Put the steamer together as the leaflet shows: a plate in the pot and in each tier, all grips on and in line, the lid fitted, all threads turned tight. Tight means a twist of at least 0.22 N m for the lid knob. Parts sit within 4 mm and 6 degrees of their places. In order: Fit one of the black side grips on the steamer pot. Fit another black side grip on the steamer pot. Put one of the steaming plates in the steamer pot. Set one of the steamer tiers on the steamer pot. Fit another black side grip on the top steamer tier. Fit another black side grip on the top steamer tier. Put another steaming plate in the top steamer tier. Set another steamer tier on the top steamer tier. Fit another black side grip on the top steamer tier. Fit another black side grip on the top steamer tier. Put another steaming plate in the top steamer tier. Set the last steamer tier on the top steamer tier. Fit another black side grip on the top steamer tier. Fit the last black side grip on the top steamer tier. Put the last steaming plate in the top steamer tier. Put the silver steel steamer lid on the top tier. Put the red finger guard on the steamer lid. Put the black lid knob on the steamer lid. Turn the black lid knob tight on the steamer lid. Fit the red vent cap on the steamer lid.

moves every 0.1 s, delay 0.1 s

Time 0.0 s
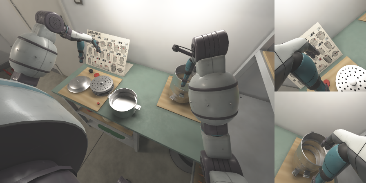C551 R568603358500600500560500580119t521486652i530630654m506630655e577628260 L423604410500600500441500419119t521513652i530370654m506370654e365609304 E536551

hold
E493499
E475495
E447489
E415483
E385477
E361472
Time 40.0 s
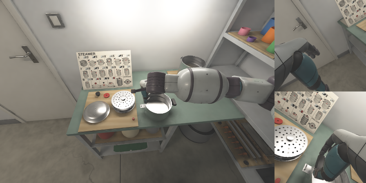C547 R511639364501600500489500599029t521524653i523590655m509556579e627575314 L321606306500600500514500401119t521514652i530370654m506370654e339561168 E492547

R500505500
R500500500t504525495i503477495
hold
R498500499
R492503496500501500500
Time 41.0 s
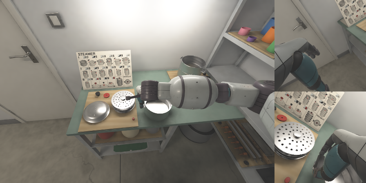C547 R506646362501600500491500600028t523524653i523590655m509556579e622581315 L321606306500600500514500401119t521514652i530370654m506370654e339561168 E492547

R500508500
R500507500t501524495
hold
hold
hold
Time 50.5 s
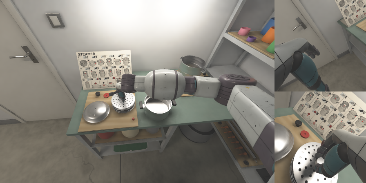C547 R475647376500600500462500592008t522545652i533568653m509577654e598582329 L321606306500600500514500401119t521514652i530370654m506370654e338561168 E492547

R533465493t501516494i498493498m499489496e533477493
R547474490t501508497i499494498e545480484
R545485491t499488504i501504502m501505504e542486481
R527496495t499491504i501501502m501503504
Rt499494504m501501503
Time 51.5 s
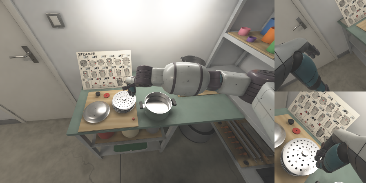C547 R492637373500600500462500592000t521551653i534565655m509566654e615574323 L321606307500600500514500401119t521514652i530370654m506370654e338561168 E492547

R489500503t500497499i500505500m500506500
R477501506t500482501i502521502m500513500
R466503509t500472501i501525500m500519500
R463506509i499516500m500520501e465506516
R472510507t500488500i499510499
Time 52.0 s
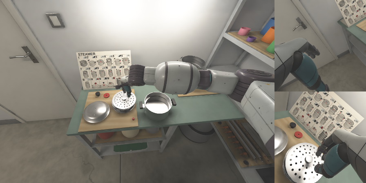C547 R480638376500600499462501592039t521527653i534587655m509586654e604576328 L321606307500600500514500401119t521514652i530370654m506370654e338561168 E492547

R485512504
R495509501m500502500
hold
hold
hold
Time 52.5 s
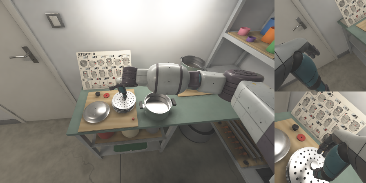C547 R476641377500600500462500592048t521524653i534592655m509592655e600578330 L321606307500600500514500401119t521514652i530370654m506370654e338561168 E492547

hold
R500502500
R500509499
R499518499
R499522499
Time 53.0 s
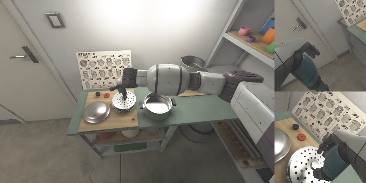C547 R476645377500600500462500592048t521524653i534592655m509592655e600580329 L321606307500600500514500401119t521514652i530370654m506370654e338561168 E492547

R500522499e499509498
R500517500e499505498
R500511500e499504499
hold
hold
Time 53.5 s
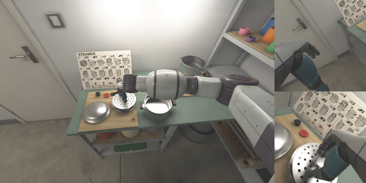C547 R476651377500600500462500592048t521524653i534592655m509592655e599583328 L321606306500600500514500401119t521514652i530370654m506370654e338561168 E492547

R500502500t500503500i500498500m500498500
Rt500506500i500495500m500495500
Ri500495500m500495500
Rt500506500i500494500m500495500
Rt500505500i500494500m500495500
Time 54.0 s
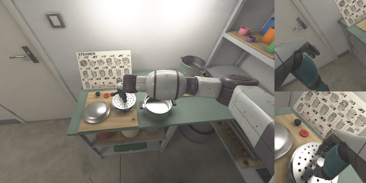C547 R476651377500600500462500592038t521528653i534587655m509587655e599583329 L321606306500600500514500401119t521514652i530370654m506370654e338561168 E492547

Rt500505500i500494500m500495500
Rt500505500i500494500m500495500
Rt500506500i500494500m500495500
Rt500506500i500494500m500499500
Rt500506500i500494500
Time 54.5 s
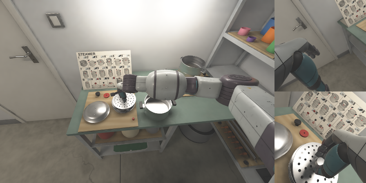C547 R476651377500600500462500592025t521534654i534578655m509581655e599583329 L321606306500600500514500401119t521514652i530370654m506370654e338561168 E492547

Rt500501499i500494499
Rt500503499i500498499m500498499
Rt501512497i499496498m500494498
Rt502521495i498492498m499491497
Rt503527492i498489497m499488496
hold
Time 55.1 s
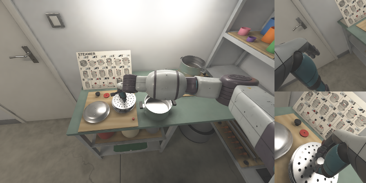C547 R476651377500600500462500592021t522537653i534575655m509581654e599583329 L321606306500600500514500401119t521514652i530370654m506370654e338561168 E492547

Rt502525492i498489496m500488495
hold
hold
R502489500
R506475499
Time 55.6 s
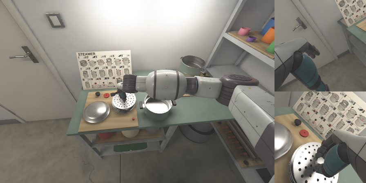C547 R476651376500600499462501592020t521537653i534574654m509581654e599583328 L321606306500600500514500401119t521514652i530370654m506370654e338561168 E492547

R518464497
R533465492e534477491
R547475489e545479483
R552484489e549483477
R555493488e550487471
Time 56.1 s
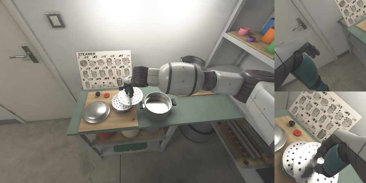C547 R493637373500600500462500592020t521537653i534574654m509581654e617574322 L321606307500600500514500401119t521514652i530370654m506370654e338561168 E492547

R555494488e549486468
R555495488e548485465
R555497488e546485463
R555498488e544484461
R552500488e539485461
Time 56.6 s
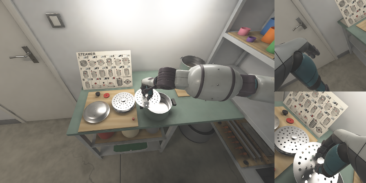C547 R522635366500600500462500592020t521537653i534574654m509581654e641567304 L321606307500600500514500401119t521514652i530370654m506370654e338561168 E492547

R540507491e528491469
R525510495e517496480
R511510497
R503503500
hold
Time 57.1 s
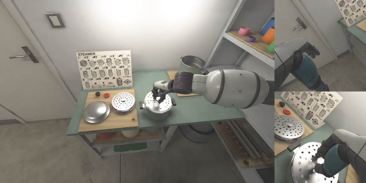C547 R534638363500600500462500592020t521537653i534574654m509581654e649564294 L321606306500600500514500401119t521514652i530370654m506370654e338561168 E492547

hold
R500505500500500499500
R500510501
R500512501500500499500
R500509501
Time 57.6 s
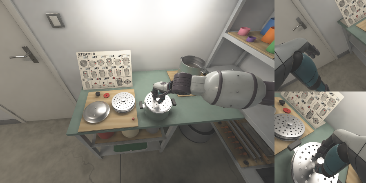C547 R534641364501600500462501592020t521537653i534574654m509581654e648566295 L321606306500600500514500401119t521514652i530370654m506370654e338561168 E492547

R500508500
R500507499
R501504499
R500501500
hold
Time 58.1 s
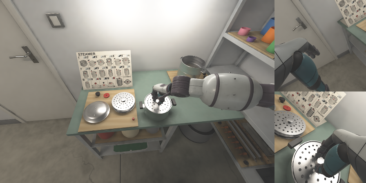C547 R534644364501600500462501592020t521537653i534574654m509581654e648567295 L321606307500600500514500401119t521514652i530370654m506370654e338561168 E492547

hold
R500508500
R500516499
R500520499
R500515500e498504501
R500511500
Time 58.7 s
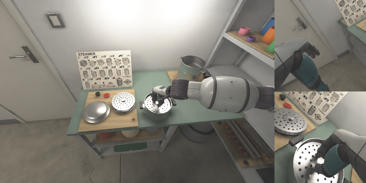C547 R534650364501600500462501592020t521537653i534574654m509581654e647570295 L321606306500600500514500401119t521514652i530370654m506370654e338561168 E492547

R500507500
R500504500
R500501500
hold
hold
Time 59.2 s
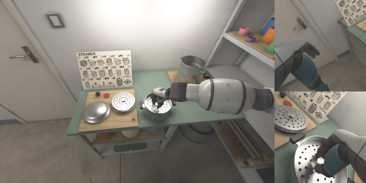C547 R534653364501600500462501592020t521537653i534574654m509581655e647570295 L321606307500600500514500401119t521514652i530370654m506370654e338561168 E492547

R500500500
Rt502518495i498492498m500490497
Rt501506499i499497499m500497499
Rt500499500i500501500m500501500
hold
Ri500501500
Rt500499500m500501500
Rt500497500i500503500m500503500
Rt500493499i500509499m500507499
Rt500490499i500514499m500509499
Ri500510500m500505500
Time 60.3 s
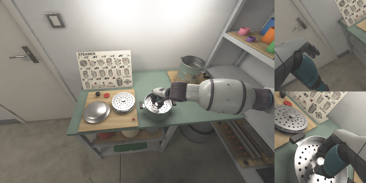C547 R534653364501600500462501592034t521531653i534582654m509588654e647570295 L321606307500600500514500401119t521514652i530370654m506370654e338561168 E492547

Rt500497500
Rt500501500m500498500
hold
Rm500498500
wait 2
R500487500
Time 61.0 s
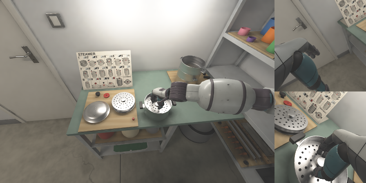C547 R534653364501600500462501592042t521527653i534590654m509589654e647570295 L321606307500600500514500401119t521514652i530370654m506370654e338561168 E492547

R501474500i500499500m500498500
R503462503501502500500t500504500i500496500m500495500
R508460507502506501500m500495500e506483497
R517464516504511502500i500496500m500495500
R527471526506515502500t500503500i500496500m500496500
